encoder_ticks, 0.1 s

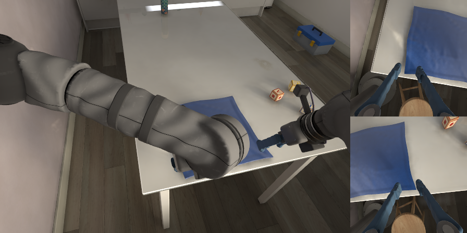R joints 52 32 -52 72 86 -85 14, 681 -214 803, 28 25 -93, 63 -77 -2, 44. L joints 73 6 -99 88 91 -112 162, 523 -17 803, 30 23 -93, 63 -78 1, 44. Camera 272 -82 1290, 60 25 -76, 41 -91 2
2642,2411,1453,2871,3022,1075,2204,44,2881,2113,923,3049,3085,778,3895,44

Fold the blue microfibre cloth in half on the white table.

2640,2412,1453,2872,3020,1078,2203,44,2879,2114,923,3049,3082,780,3894,44
